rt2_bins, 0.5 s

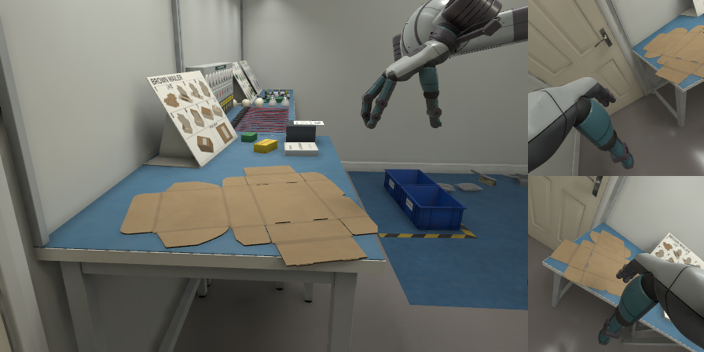R 617 18 191, -1 -1 -100, 100 1 -1, 119, tips 21 -12 152, 30 128 154, 6 129 154. L 588 546 235, -1 0 -100, -100 -2 1, 119, tips 21 12 152, 30 -128 154, 6 -129 154. Base. Camera 870 829 332, 6 -94 -32, -100 -7 0

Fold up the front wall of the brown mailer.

0 207 91 106 127 139 141 39 128 135 128 128 120 128 128 120 128 190 65 95 127 140 141 38 128 121 128 128 136 128 128 136 128 128 128 128
